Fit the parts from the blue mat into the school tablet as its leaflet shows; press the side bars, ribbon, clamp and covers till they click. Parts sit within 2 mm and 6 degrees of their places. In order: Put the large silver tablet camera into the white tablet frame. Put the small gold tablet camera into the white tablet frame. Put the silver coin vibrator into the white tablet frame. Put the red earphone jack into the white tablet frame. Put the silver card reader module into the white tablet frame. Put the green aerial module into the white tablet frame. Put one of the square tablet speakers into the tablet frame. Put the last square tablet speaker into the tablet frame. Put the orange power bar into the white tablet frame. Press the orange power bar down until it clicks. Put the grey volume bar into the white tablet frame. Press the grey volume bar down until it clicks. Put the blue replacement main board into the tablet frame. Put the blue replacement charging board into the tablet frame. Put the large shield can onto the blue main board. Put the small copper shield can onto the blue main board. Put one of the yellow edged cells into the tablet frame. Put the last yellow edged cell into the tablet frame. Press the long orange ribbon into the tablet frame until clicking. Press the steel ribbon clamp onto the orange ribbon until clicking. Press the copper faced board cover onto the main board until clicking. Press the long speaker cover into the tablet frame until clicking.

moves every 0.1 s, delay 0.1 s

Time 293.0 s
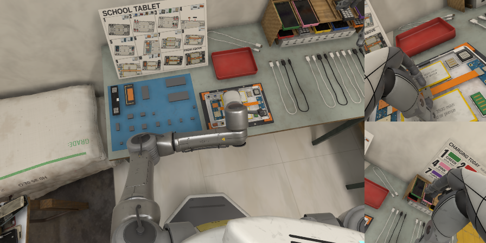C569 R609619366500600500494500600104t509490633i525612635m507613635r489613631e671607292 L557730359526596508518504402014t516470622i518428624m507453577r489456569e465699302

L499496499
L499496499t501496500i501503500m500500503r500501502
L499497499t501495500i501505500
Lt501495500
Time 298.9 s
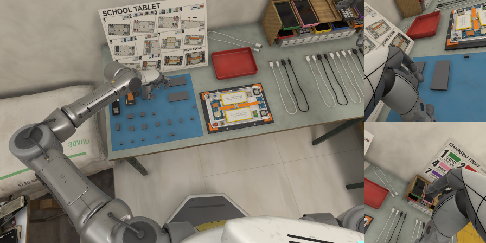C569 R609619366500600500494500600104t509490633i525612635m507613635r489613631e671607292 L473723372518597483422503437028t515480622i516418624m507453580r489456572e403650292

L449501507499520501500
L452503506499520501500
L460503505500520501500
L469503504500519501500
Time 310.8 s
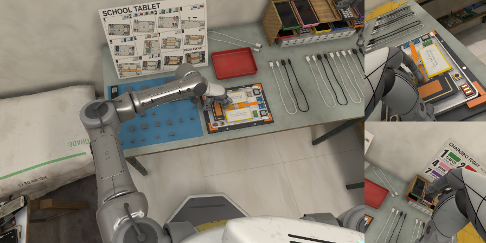C569 R609619366500600500494500600104t509490633i525612635m507613635r489613631e671607292 L535731356508596473402502481030t515480621i517416623m507452569r489454561e438663316

L499491499i500500501
L499489500i500503500m500501504r500502504
L497489502i500503499m500500506r500501506
L496489504m500500507r500501506
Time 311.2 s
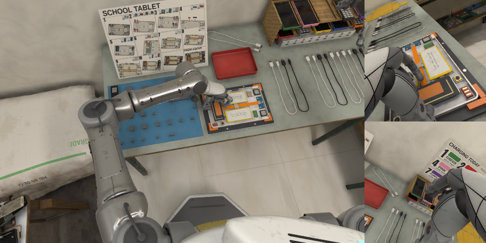C569 R609619366500600500494500600104t509490633i525612635m507613635r489613631e671607292 L535728356507596473402502481031t515481622i516415624m507452570r489454561e437661316

L497492503m500500506r500501506
L498496500m500501505r500501505
Lr500501503
hold
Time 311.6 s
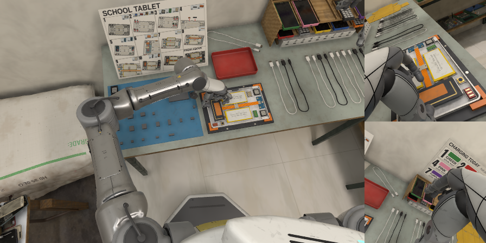C569 R609619366500600500494500600104t509490633i525612635m507613635r489613631e671607292 L534725357508596473402502481030t514481622i516417623m507453579r489456570e437660316

L499499499r500500501
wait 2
L490497500t500496500i500504500
L479495501t501495500i501505500
L465495502
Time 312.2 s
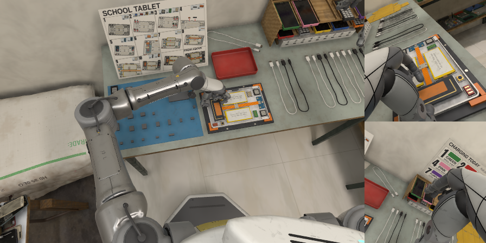C569 R609619366500600500494500600104t509490633i525612635m507613635r489613631e671607292 L531724358507596473402502481027t515480622i517419623m507453580r489456572e436659316

L455496502501500500500t500497500i500504500
L448496503t499500500i500502500e474494485
L445497504t500497500i500504499m500500498r500500498e476494485
L444498505500501500500t500499500i500500501m500499500r500501500e478495485
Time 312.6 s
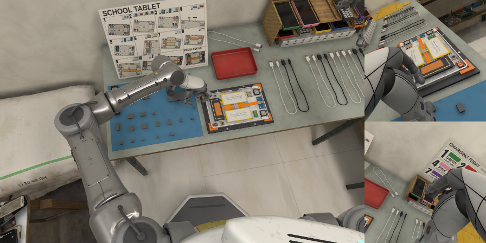C569 R609619366500600500494500600104t509490633i525612635m507613635r489613631e671607292 L511722360508596475402503481022t515477622i517424623m507453580r489456572e425657310

L445498505i500502500e481496486
L444498505i500499501m500500501r500500501e483496486
L444498505500500500500e485497487
L444499504i500499500e488497490
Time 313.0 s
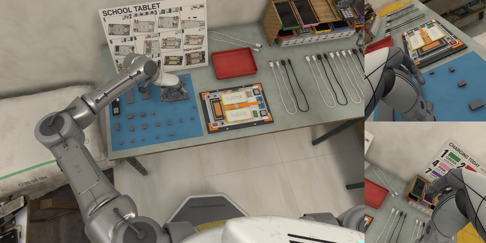C569 R609619366500600500494500600104t509490633i525612635m507613635r489613631e671607291 L487722363508597475402503482020t515475622i517425624m507453580r489457571e414655303

L444500504e491498492
L445500505e493498492
L446501504501501501500e496500497
L445501505e498499498
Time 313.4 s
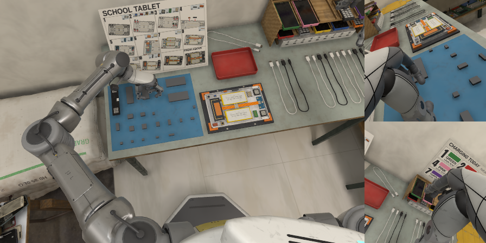C569 R609619366500600500494500600104t509490633i525612635m507613635r489613631e671607291 L463722366508597475402504482020t515475622i517424624m507453580r489456572e408653297

L445501505e502500503
L446501504500500500500e505501505
L449502504e509503510
L457504503500501501500e513502514
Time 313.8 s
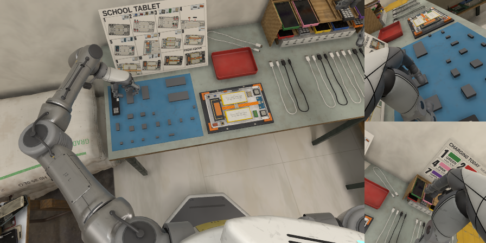C569 R609619366500600500494500600104t509490633i525612635m507613635r489613631e671607291 L438723369509597476402505482020t515475622i517424623m507453580r489456572e407653296

L466504503
L477504502
L487504501
L494502500
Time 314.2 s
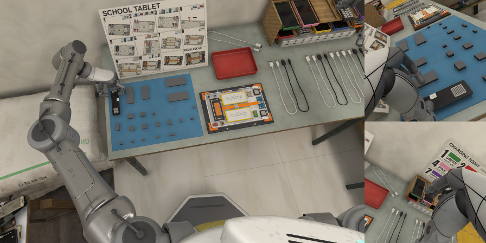C569 R609619366500600500494500600104t509490633i525612635m507613635r489613631e671607291 L425725371509597476402505483020t515475622i517424623m507453580r489456572e411654300

L499500499501500501500
hold
hold
hold
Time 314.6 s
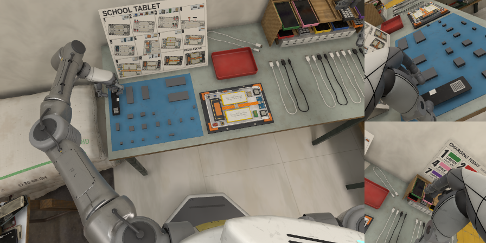C569 R609619366500600500494500600104t509490633i525612635m507613635r489613631e671607291 L424726371508597477402504483020t515475622i517424623m507453580r489456572e412654300

hold
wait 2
L502499498
hold
hold
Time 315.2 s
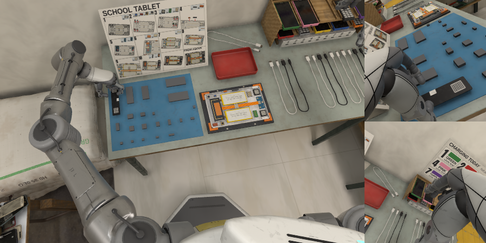C569 R609619366500600500494500600104t509490633i525612635m507613635r489613631e671607291 L424726371508597477402504483020t515475622i517424623m507453580r489456572e412654300

hold
L502505496
L503511493
L502513493
L501511495
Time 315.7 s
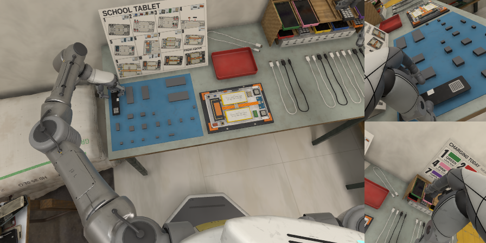C569 R609619366500600500494500600104t509490633i525612635m507613635r489613631e671607291 L425728370508597477402504483020t515475622i517424623m507453580r489456572e411656299

L501508497
L500505498
hold
hold
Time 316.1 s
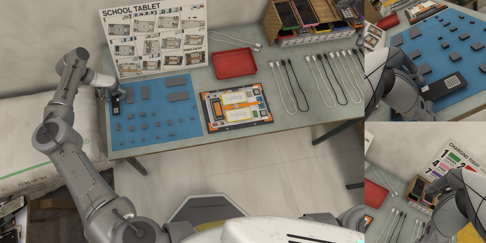C569 R609619366500600500494500600104t509490633i525612635m507613635r489613631e671607291 L425733369508597477402504483020t515475622i517424623m507453580r489456572e412658299

Lt500499500i500502500
Lt501496500i501505500
hold
Lt501496500i501505500
Lt501496500i500505500
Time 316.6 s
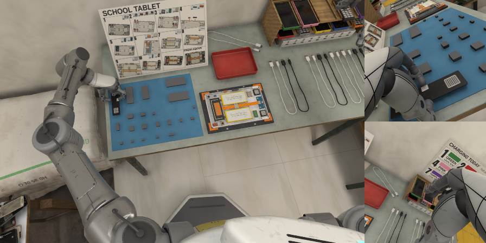C569 R609619366500600500494500600104t509490633i525612635m507613635r489613631e671607291 L425733369508597477402504483016t516472622i518428624m507453580r489456572e412658299

Lt500499500i499500500
Lt500498500i500502499r500500499
Lt500496499i501505498m500500497r500500497
Lt500496499i501505498
Lt500495499i501506498m500500496r500500497
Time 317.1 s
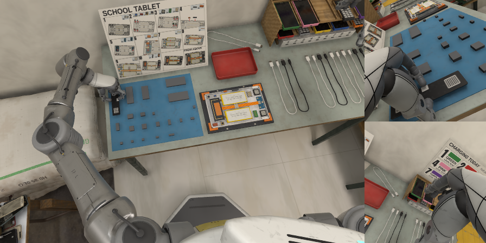C569 R609619366500600500494500600104t509490633i525612635m507613635r489613631e671607291 L425733369508597477402504483014t516471622i518429624m507453579r489456570e412658299

Lt500495499m500500497r500500497
Lt500497500i500504499m500500497r500500497
Lm500500497r500500497
Lr500499498
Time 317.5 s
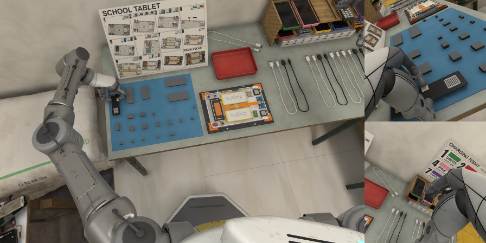C569 R609619366500600500494500600104t509490633i525612635m507613635r489613631e671607291 L425733369508597477402504483014t516471622i518429624m507453575r489456566e412658299

Lt500496499
L501498498
L501496498
L500495499
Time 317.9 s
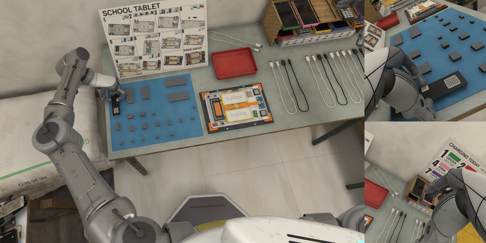C569 R609619366500600500494500600104t509490633i525612635m507613635r489613631e671607291 L425733369508597477402504483014t516471622i518429624m507453573r489455564e412658299

L500493499
L501490498
L501489498
L501491499
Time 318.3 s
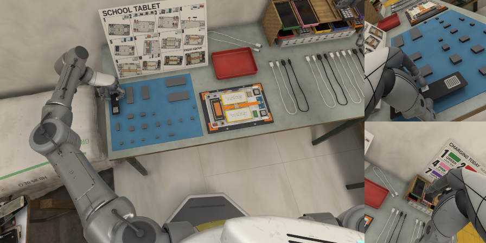C569 R609619366500600500494500600104t509490633i525612635m507613635r489613631e671607291 L425730369508597477402504483014t516471622i518429624m507453573r489455564e410657298

L500494499
hold
hold
hold
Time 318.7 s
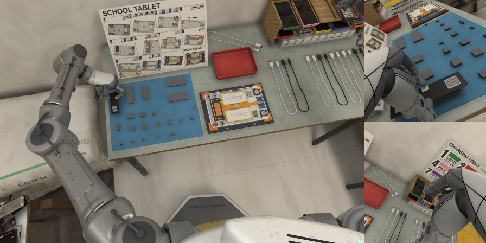C569 R609619366500600500494500600104t509490633i525612635m507613635r489613631e671607291 L425728369508597477402504483014t516471622i518429624m507453573r489455564e409656298

hold
L510497498
L521495498
L532494498t500497499m500499500e497497498
L543494499e499497500
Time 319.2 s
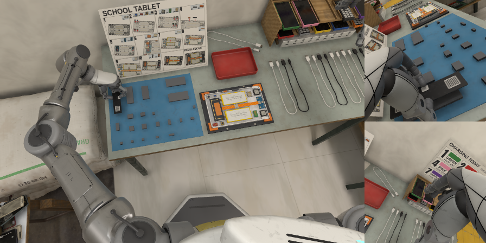C569 R609619366500600500494500600104t509490633i525612635m507613635r489613631e671607291 L429727369508597477402504483014t516471622i518429624m507453573r489455564e408655296

L550495499t499496499e502500503
L554495498499500499500t499495499i501505498m500500499r500499499e505502504
L555496498t499494499i501506498m500500498r500499498e508503508
L555496499t499494498i501507497m500500497e510503509
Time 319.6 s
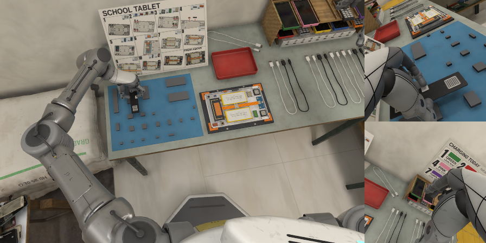C569 R609619366500600500494500600104t509490633i525612635m507613635r489613631e671607292 L450725368507597476401503483014t516471622i518430624m507452572r489455564e408654296

L555496498t499493498i501508497r500499498e512504511
L555497498t500492498m500499498r500499498e514504513
L554497498t500492498m500499498e516505514
L555497498500500498500t500492498e519505516
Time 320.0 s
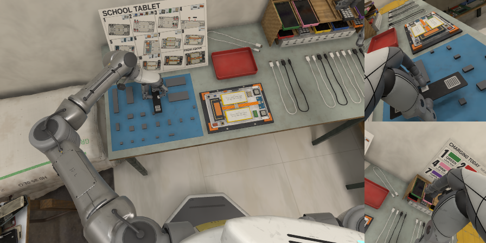C569 R609619366500600500494500600104t509490633i525612635m507613635r489613631e671607292 L474724367507597476402503483014t516471622i518430624m507452569r489454562e412655300

L554497499t500492498
L553499498t500492498
L554498498t499492498
L554498498t499492498r500500499e528504519
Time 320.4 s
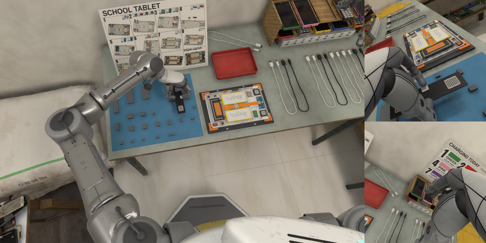C569 R609619366500600500494500600104t509490633i525612635m507613635r489613631e671607292 L498723366509596475402505483014t516471622i518430624m507451568r489453561e421657307

L554498498t499492498e530502519
L554498499t499492498e532503518
L553499498500500499500t499492498e535505518
L553499498t499492498e536504516
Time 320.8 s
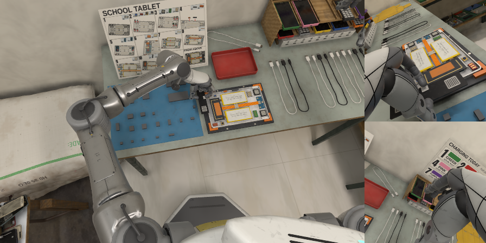C569 R609619366500600500494500600104t509490633i525612635m507613635r489613631e671607291 L523723366509596475402505483014t516471622i518430624m507451568r489454560e434658315

L553499498t499492498e539505515
L553500499501500499500t499492498e542505514
L553501498t499492498e544504513
L553501498t499492498e545504510
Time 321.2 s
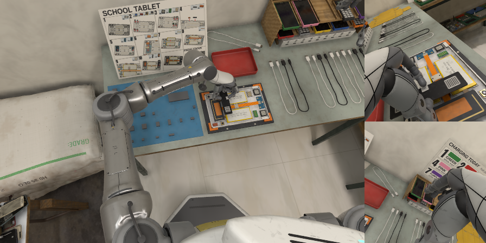C569 R609619366500600500494500600104t509490633i525612635m507613635r489613631e671607292 L547723365509596474401505484014t516471622i518430624m507451568r489454560e450660321

L553502498t499492498e547504508
L551503499t499492498e548504505
L544504499t499492498e544505502
L536504499501500499500t499492498e538504499
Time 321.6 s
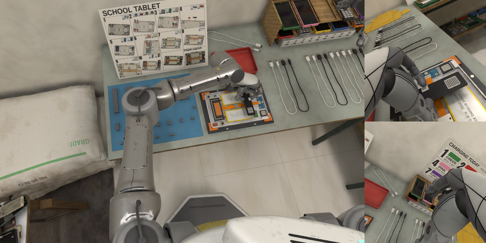C569 R609619366500600500494500600104t509490633i525612635m507613635r489613631e671607292 L570725364509596474401505484014t516471622i518430624m507451568r489454560e471661325

L524506499t499492498
L514506499t499492498
L506504499t499493498
L501502499t498494498i501506497
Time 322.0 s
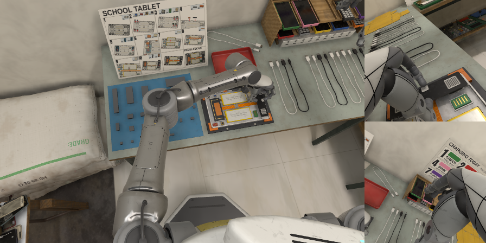C569 R609619366500600500494500600104t509490633i525612635m507613635r489613631e671607292 L583727364510596474401506484014t516471622i518430624m507451568r489454560e483662324

Lt498497499i501504499m500500501r500500501
Lt498497499m500501502r500501502
Lt499496499m500501503r500501503
Lt498496499m500501503r500501503
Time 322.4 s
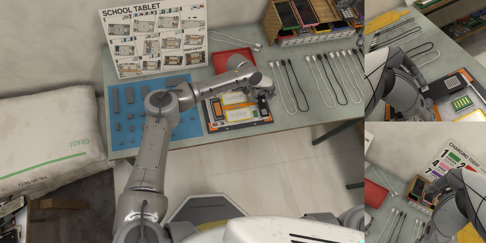C569 R609619366500600500494500600104t509490633i525612635m507613635r489613631e671607292 L583728364510596475401506484014t516471622i518430624m507451569r489454561e484663324

Lt498496499
Lt498496499
Lt498496499
Lt498496499
Lt498496499
Lt498496499
L498499498t498496499
L497499498t498496499
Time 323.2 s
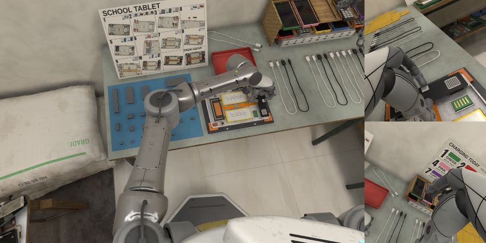C569 R609619366500600500494500600104t509490633i525612635m507613635r489613631e671607292 L583728364510596475402506484014t516471622i518430624m507452572r489455564e484663324

Lt498496499
Lt498496499
Lt498496499
L499498499t498496499
L499499499499499500500t498496499
L499500499t498496499
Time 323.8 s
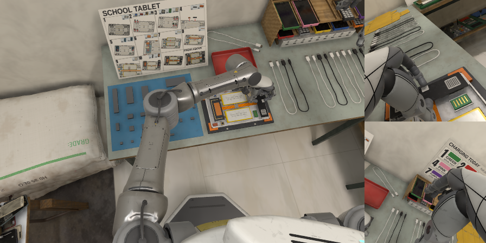C569 R609619366500600500494500600104t509490633i525612635m507613635r489613631e671607292 L583728364510596475402506484014t516471622i518430624m507452572r489455564e483663324

L499501499499499500500t498496499
L499501499t498496499
L499501498t498496499
L499501498t498496499
